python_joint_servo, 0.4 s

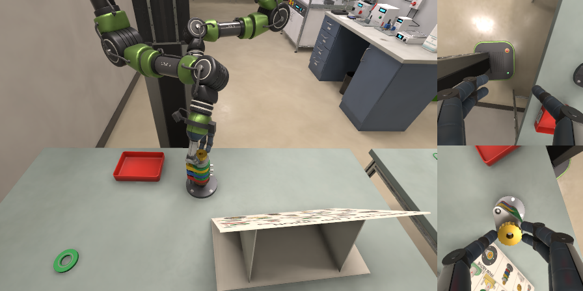R joints -41 13 85 -38 -89 -105, 488 50 1017, 0 1 -100, -80 59 1, 38, tips 0 -29 145, 12 26 146, -12 26 146. L joints -77 -41 132 -38 -78 -107, 181 92 1022, 0 0 -100, 99 -12 0, 72, tips 0 45 146, 12 -44 147, -12 -44 147. Torso joints 842. Base. Camera 919 -17 1482, -68 19 -70, 24 97 4
right.servo_j([-0.723, 0.234, 1.487, -0.669, -1.549, -1.825])
right.gripper.move(0.038)
right.move_thumb(0.000, -0.029, 0.145)
right.move_index(0.012, 0.026, 0.146)
right.move_middle(-0.012, 0.026, 0.146)
left.servo_j([-1.339, -0.713, 2.307, -0.670, -1.369, -1.862])
left.gripper.move(0.072)
left.move_thumb(0.000, 0.045, 0.146)
left.move_index(0.012, -0.044, 0.147)
left.move_middle(-0.012, -0.044, 0.147)
torso.move(0.842)
base.move(0.000, 0.000, 0.000)

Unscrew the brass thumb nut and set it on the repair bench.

right.servo_j([-0.716, 0.364, 1.305, -0.668, -1.924, -1.276])
right.gripper.move(0.034)
right.move_thumb(0.000, -0.026, 0.145)
right.move_index(0.012, 0.022, 0.146)
right.move_middle(-0.012, 0.022, 0.146)
left.servo_j([-1.345, -0.712, 2.307, -0.671, -1.373, -1.858])
left.gripper.move(0.073)
